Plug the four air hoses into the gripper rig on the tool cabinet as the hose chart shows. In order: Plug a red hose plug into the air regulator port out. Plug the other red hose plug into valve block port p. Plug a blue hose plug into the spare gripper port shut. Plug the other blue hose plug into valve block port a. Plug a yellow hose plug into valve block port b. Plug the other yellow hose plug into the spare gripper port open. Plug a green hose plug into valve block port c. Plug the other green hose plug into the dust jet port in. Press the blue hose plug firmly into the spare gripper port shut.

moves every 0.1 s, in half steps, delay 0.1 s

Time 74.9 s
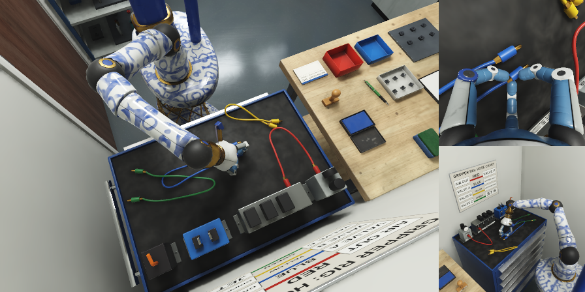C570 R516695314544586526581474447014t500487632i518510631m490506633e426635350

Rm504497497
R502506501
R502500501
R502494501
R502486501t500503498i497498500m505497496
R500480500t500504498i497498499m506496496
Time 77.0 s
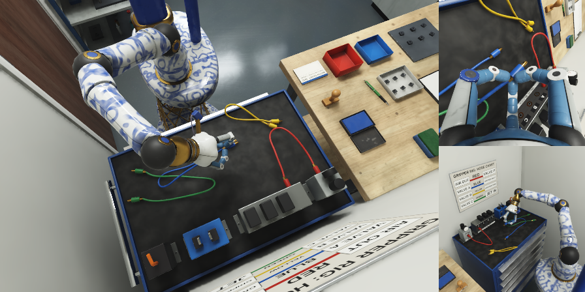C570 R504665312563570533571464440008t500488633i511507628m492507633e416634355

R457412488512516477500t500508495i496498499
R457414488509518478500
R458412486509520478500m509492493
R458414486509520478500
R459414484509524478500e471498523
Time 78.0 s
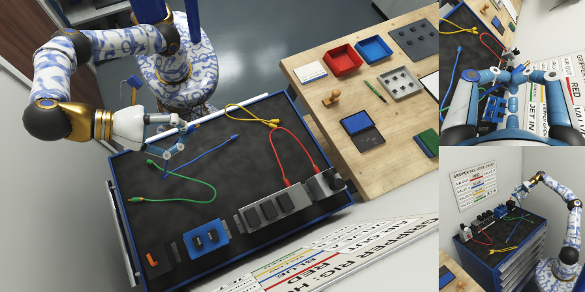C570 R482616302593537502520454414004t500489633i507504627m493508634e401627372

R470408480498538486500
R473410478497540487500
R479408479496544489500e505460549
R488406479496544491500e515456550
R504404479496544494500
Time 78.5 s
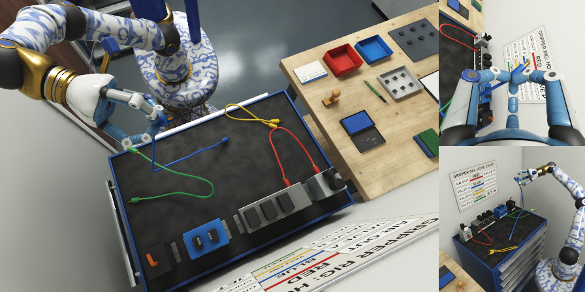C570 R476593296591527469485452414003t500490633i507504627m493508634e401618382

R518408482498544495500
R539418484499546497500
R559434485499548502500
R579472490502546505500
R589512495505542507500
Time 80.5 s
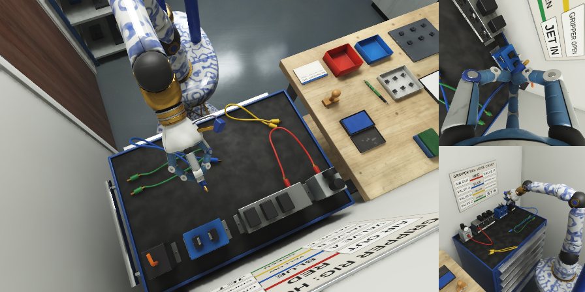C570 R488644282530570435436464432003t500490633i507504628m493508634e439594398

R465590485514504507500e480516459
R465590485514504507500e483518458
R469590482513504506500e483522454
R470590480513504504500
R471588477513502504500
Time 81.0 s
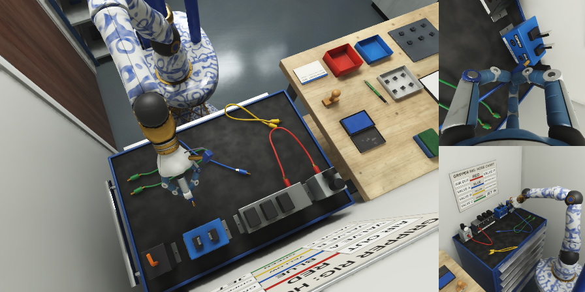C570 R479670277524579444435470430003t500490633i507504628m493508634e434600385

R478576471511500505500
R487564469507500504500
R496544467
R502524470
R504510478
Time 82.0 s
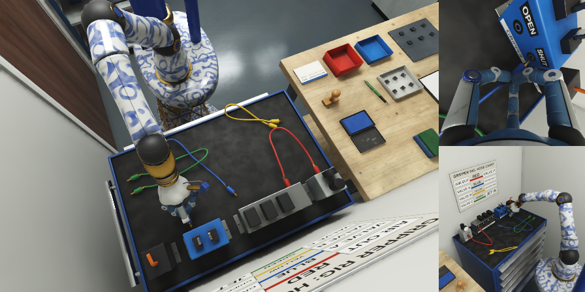C570 R477685266522583449436472428003t500491634i508504628m493508635e433609370

R500498500
hold
hold
R500500500
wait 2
R502502496
R504504493
R504502491
R504500493
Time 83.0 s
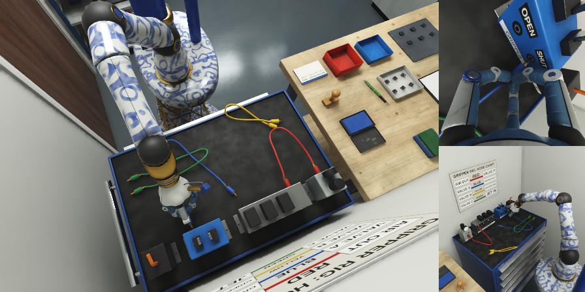C570 R478686265522583449436472428003t500491634i508504628m493508635e433610369

R504500493
R504500493
R504496493
R504494496
R506494496
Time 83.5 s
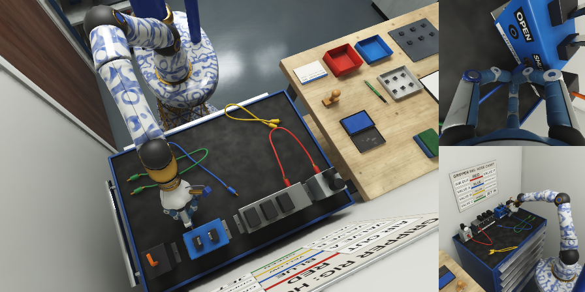C570 R479685263522583449436472428003t500491634i507504628m493508635e434611367

R506494496497498501500t500508494i498499499m510490491
R507494495496498500500t500509494i497499499m511490490
R510496494495498497500
R509498491493498496500
R507498490489500495500m512489490
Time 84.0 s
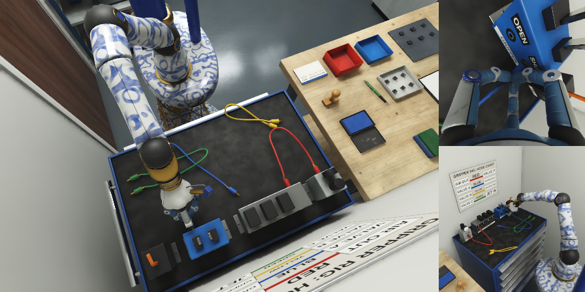C570 R480685263523581447436471428002t500491634i506504629m492508635e434611368

R509498487489500495500
R512498484490498497500
R512498479490498497500
R512500479
R510500485
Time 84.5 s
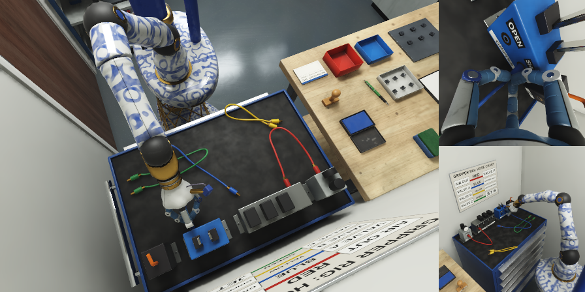C570 R480684261525576441436467431003t500489634i506503628m491507635e435610368

R509500487
R507500495
R504500502
R502500505
R498500508
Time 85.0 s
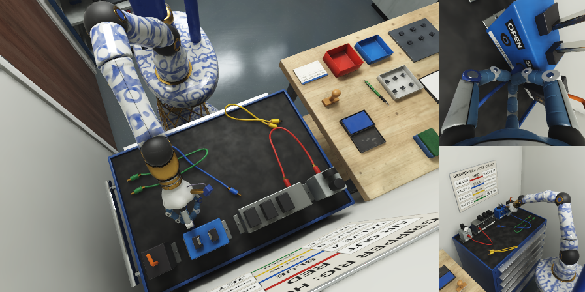C570 R480684261525576440435467431002t500490634i506504628m492508635e434609369

hold
R500498504t500510493i498498498
hold
R500498504498500499500
hold
hold
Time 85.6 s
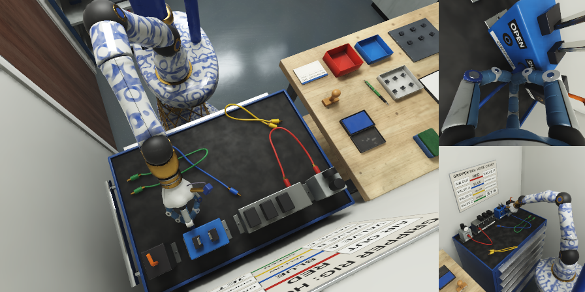C570 R480684262526575439435467431002t500491634i506504629m493509636e434609370

Rm513489489
R497498505t500504495i501500500m507492492
R496498509t500495497i507504502m497498495
R493498514t500488500i511506504m490502497
R492496521t500487500i510506504m488503498
R492496521m491503500
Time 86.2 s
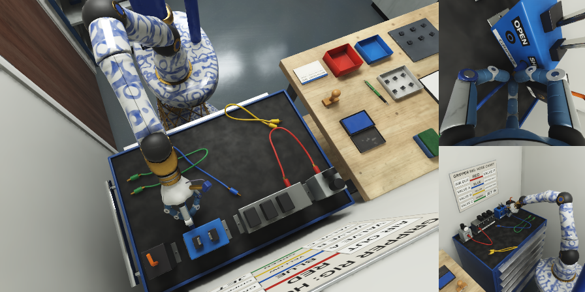C570 R479684264526575439435466431019t500482633i515509632m486510632e434607372

R492492521t500497500m496501501
R489484521e483492521
R490476524t500501500e484490523
R490470520e491486527
R496480513
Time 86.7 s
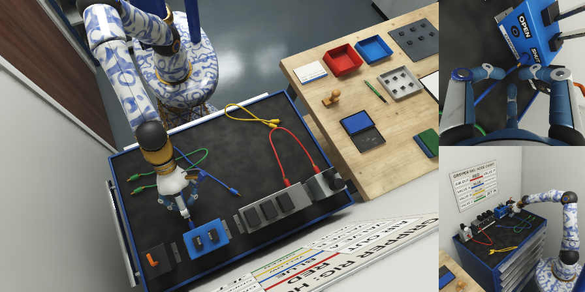C570 R477680270526575439435466431026t500479633i518510633m482511633e431605377

hold
hold
hold
R506496519510494503500
R511494541519486507500
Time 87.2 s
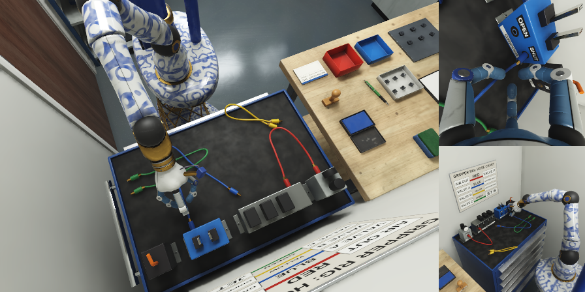C570 R477678272526577442437468429025t500479633i518510633m482511633e430603380

R516492562525478512500
R523492579530472517500
R528490592534470521500
R531490598537468525500
R532496601539464530500
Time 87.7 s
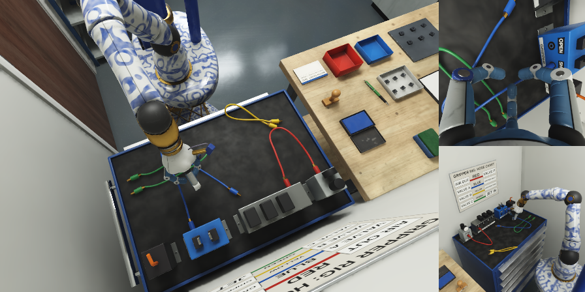C570 R483676295522593471462481410025t500479633i518510633m482511633e432601383

R531504600536464531500e524500487
R528516588530470529500e521502484
R522530572523476525500e522506482
R515536550515482519500e516508481
R510532529510490512500e510506485
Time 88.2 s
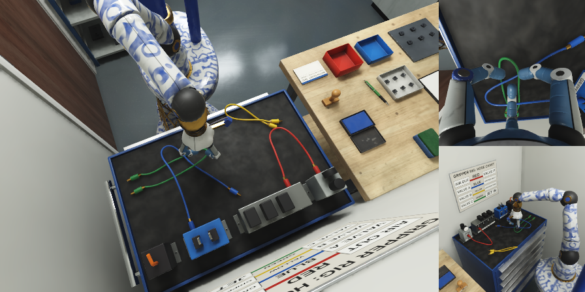C570 R489682317503600497489497401025t500479633i518510633m482511633e437601381

R505520516506496505500
R503512508504498502500
R500506504502498501500
hold
hold
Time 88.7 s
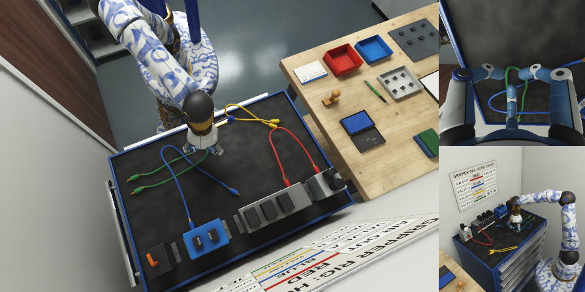C570 R490685319500600500492500400025t500479633i518510633m482511633e438602379

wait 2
R501510498
R500520496
R498526495
R498528495
R501528498
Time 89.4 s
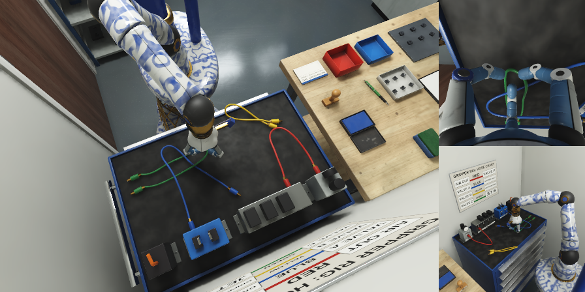C570 R490690318500600500492500400025t500479633i518510633m482511633e438604376

R501528498
R498522499
R500514500
R499506502
R500502500
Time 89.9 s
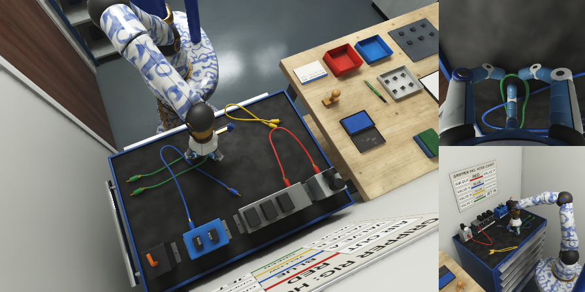C570 R490696318500600500492500400025t500479633i518511633m482511633e438605375

R500500500
Rt500503500i497498500m503498500
Rt500505500i495497500m505497500
Rt500505500
Rt500504500i495497500m505497500
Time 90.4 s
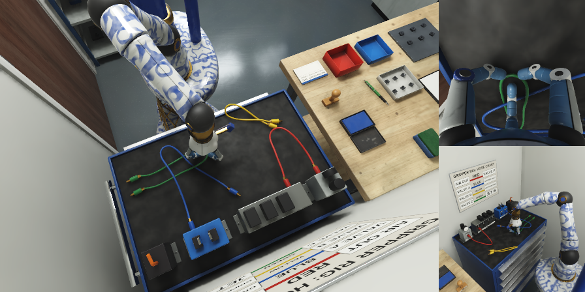C570 R490696318500600500492500400019t500483633i515509633m485509633e438605375

Rt500504500i495497500m505497500
Rt500504500i495497500m505497500
Rt500504500i495497500m505497500
Rt500505499i495497499m505497499
Rt500505499i494497499m505497499
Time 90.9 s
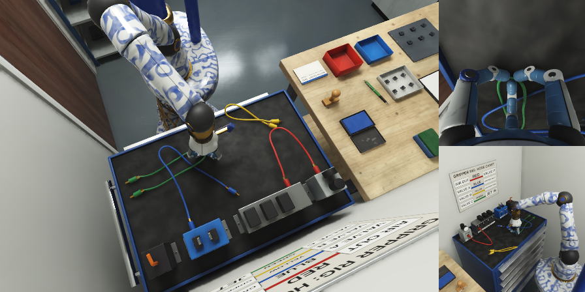C570 R490696318500600500492500400005t500488633i509506634m492505633e438605375

Rt500504499i494496499m505497499
Rt500502499i498498498m502498499
Rt500505497i494496495m505496496
Rt500507495i491495492m508495493
Rt500509494i489494492m510494492
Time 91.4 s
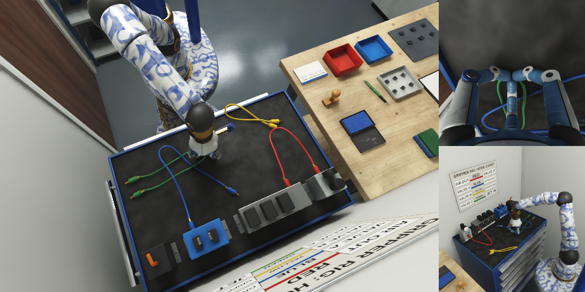C570 R490696318500600500492500400004t500489634i509505635m493505635e438605375

hold
hold
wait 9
R500496500
R500492500
R500488500
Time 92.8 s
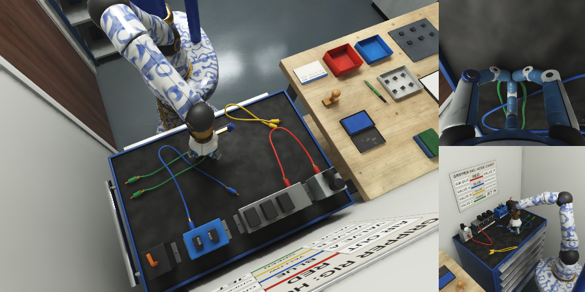C570 R490695318500600500492500400003t500489634i509505635m493505634e438604375

R500484500
hold
R500496500
hold
hold
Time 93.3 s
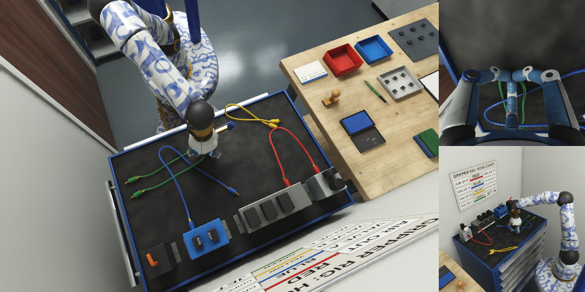C570 R490693318500600500492500400003t500489635i509504635m493505634e438604376

R498498499t500507495i491496493m508495493
R494496499t500500497i499500496m500500496
R492496498t500492498i507505498m491505498
R493498501t500489499i510507499m488506499e492502498
R494498499t500490500i511507501m489506501
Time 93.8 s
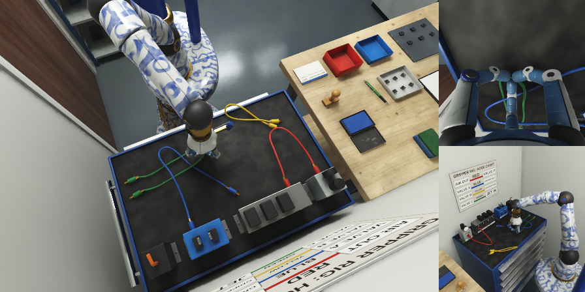C570 R489692318500600500492500400011t500485633i511506632m489506632e437604376

R494500499i506504501
R496502500m498501500
R497504501
R500506500
R500510500t500501500
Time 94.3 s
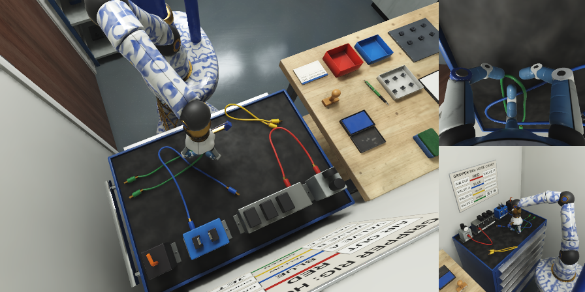C570 R487693318500600500492500400028t500477633i519511633m481511633e437604376

R500514500
R500514500
R500512500
R500512500
R500510500
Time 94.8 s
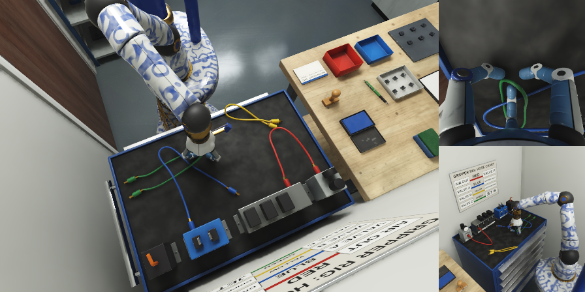C570 R487696318500600500492500400028t500478633i519511633m481511633e437605375

R500506500
R500504500
R500504500
Rt500499500i500499500
hold
Ri501499500m500501500
hold
Rt500502501i498499501m502499501
Rt500504501i496498501m504498501
hold
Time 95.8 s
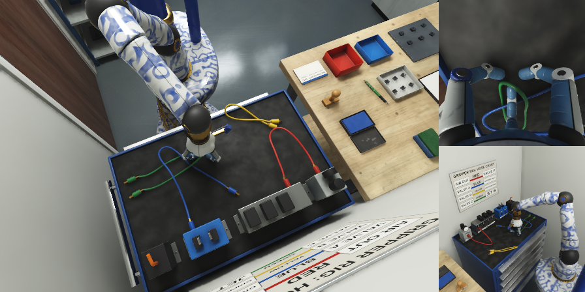C570 R488697318500600500492500400026t500479632i518510632m482510632e437605374

R500502500t500504500i496498500m504498500
Rt500504500i496498500m504498500
Ri496498500m504498500
Rt500504500i496498500m504498500
Rt500504500i496498500m504498500
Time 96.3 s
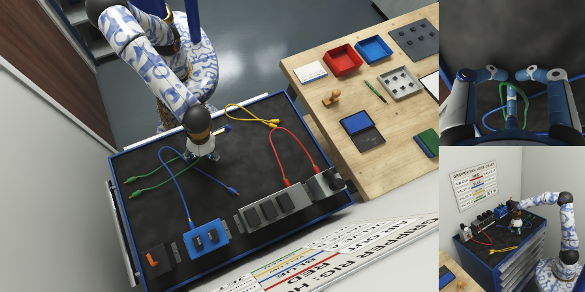C570 R488697318500600500492500400013t500485632i512507632m488507632e437605374

Rt500504500i496498500m504498500
Rt500504500i496498500m504498500
Rt500504500i496498500m504498500
Rt500504500i496498500m504498500
Rt500504500i496497500m504497500
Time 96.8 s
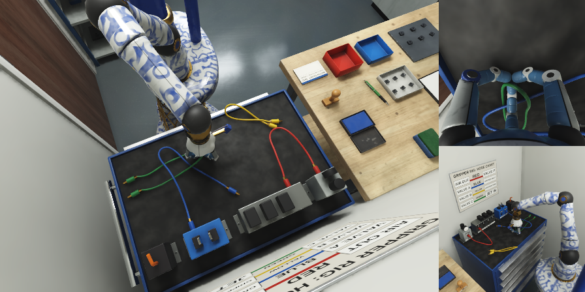C570 R488697318500600500492500400001t500491632i507504632m493504632e437605374

Rt500505500i496497500
Rt500503500i495497500m505497500
Rt500500499i494497499m501499499
Rt500502498i496497498m502498498
Rt500505497i495497496m505497496
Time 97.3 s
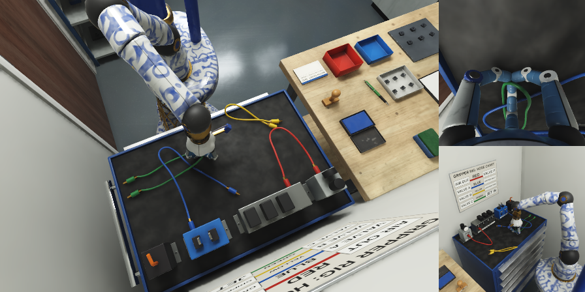C570 R488697318500600500492500400000t500491634i505503634m493504634e437605375

Rt500507496i493496494m508495494
Rt500508495i491495493m510495493
hold
hold
hold
Rm510494493
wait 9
R499498502
R499492502
R502486501
R504480502
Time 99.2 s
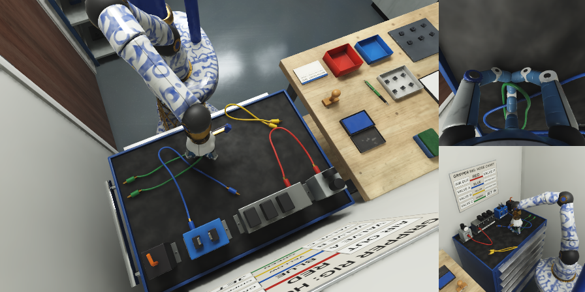C570 R488696318500600500492500400000t500492634i506503634m493504634e437604375

R505478503
R507478504
R505488503
R502496501
hold
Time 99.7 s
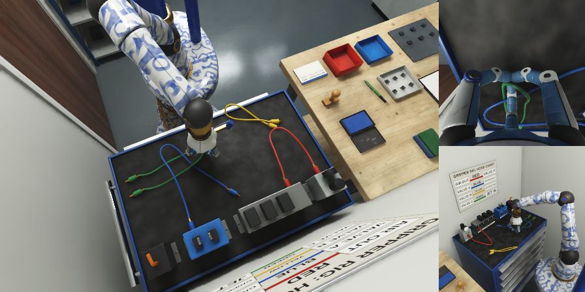C570 R489692319500600500492500400000t500492634i506503634m493504634e438603377

hold
R500484500
R500466500
R501448498498500499500e498492517
R499436497e499490520
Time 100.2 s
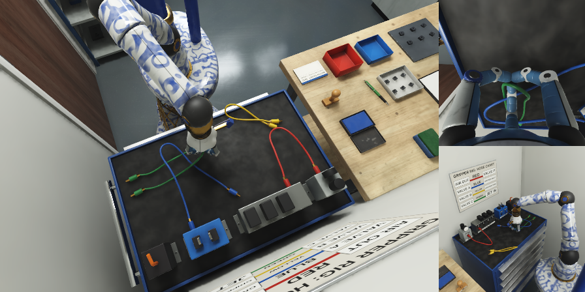C570 R489686319500600499492499400000t500492634i506503634m493504634e438602379

R499426497498500499500e504486524
R499422497496500500500e506484528
R499418497494500499500e507486530
R495418497492500498500e507486530
R495418497490500497500e507486530
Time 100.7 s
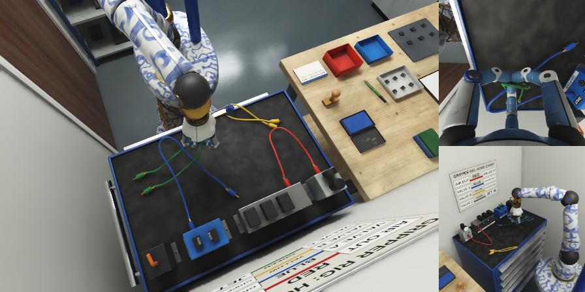C570 R489665318502600495492495400000t500492634i506503634m493504634e440598387

R494418495488500496500
R494420495488500496500
R494420495487500496500
R494418495487500496500
R491418496487500496500
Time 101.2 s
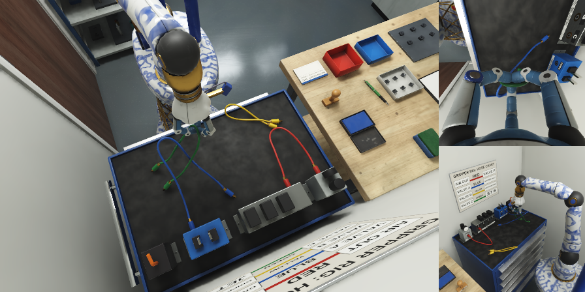C570 R487645316505599484492485402000t500493633i505503634m494503633e442595395

R492420494487500496500e505494516
R492420494487502496500e502496510
R492420494486502497500e504498506
R492418494486500497500e504502500
R492418494486500497500e502504492
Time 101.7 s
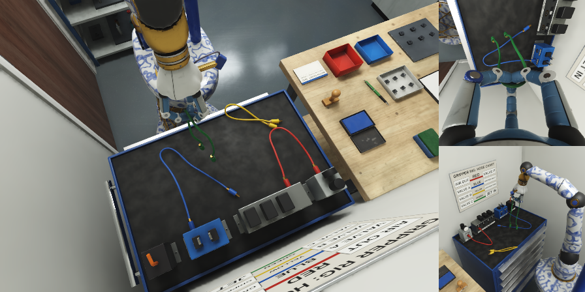C570 R485620314510595470490471405000t500493633i505503634m494503633e444593399

R492422494487500496500
R492430494488500496500
R493440496489500499500
R496454496492500498500
R497470496494500499500
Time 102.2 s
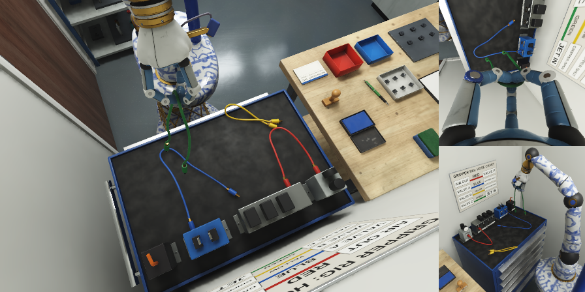C570 R483601313513591460490461409000t500493633i505503634m494503633e445594394

R499486497
R500494500
hold
hold
hold
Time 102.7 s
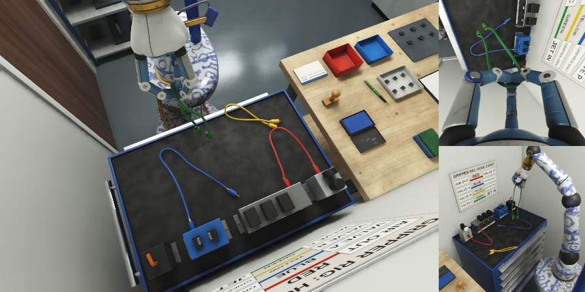C570 R483598312513590458489459409000t500493633i505503634m494503633e446595393

hold
hold
hold
hold
hold
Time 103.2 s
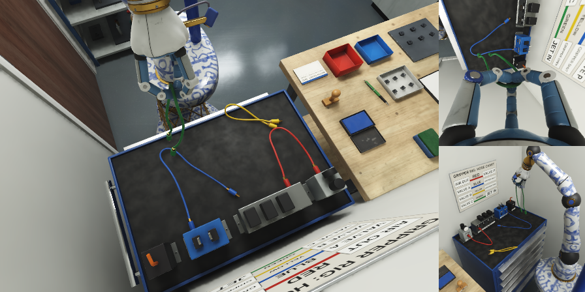C570 R483598312513590458489459409000t500493633i505503634m494503633e446595393

hold
hold
hold
hold
hold
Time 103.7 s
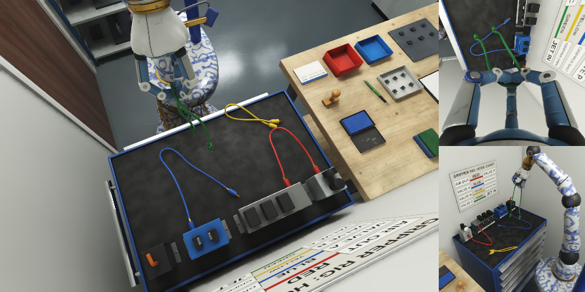C570 R483598312513590458489459409000t500493633i505503634m494503633e446595393

hold
hold
hold
hold
hold
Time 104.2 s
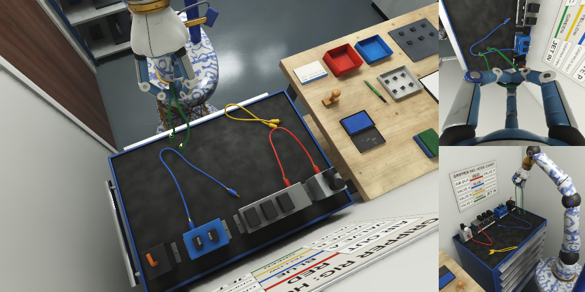C570 R483598312513590458489459409000t500493633i505503634m494503633e446595393

hold
hold
hold
hold
hold
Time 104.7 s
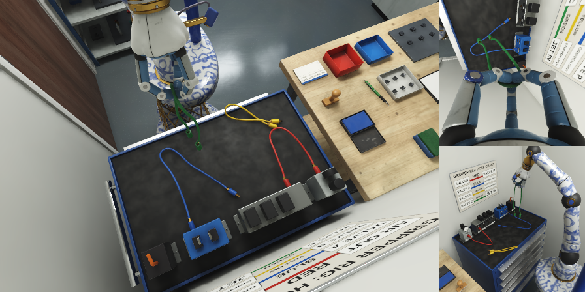C570 R483598312513590458489459409000t500493633i505503634m494503633e446595393

hold
hold
hold
hold
hold
